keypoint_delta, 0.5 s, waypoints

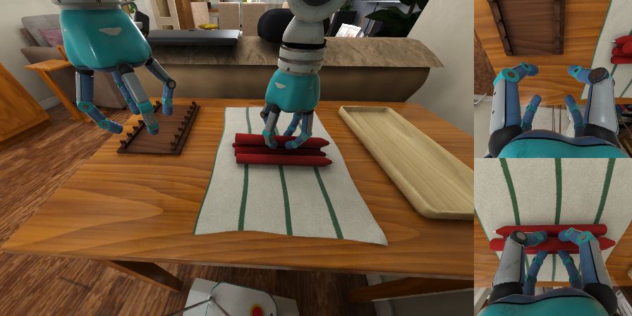R 89 198 254, 0 100 0, 66 0 -75, 28, tips 0 -21 122, 21 0 123, 0 20 123, -21 0 123. L -150 132 225, 0 100 0, 76 0 66, 63, tips 0 38 123, 38 0 123, 0 -38 123, -38 0 123. Base. Head 10 45. Camera 980, 0 71 71, 100 0 0

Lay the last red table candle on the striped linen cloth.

R499506500511500487492500510t500507497i488501495m502488495r510501496 L500500500503500503497500497t500500500i500500500m500500500r500500500 B500500500
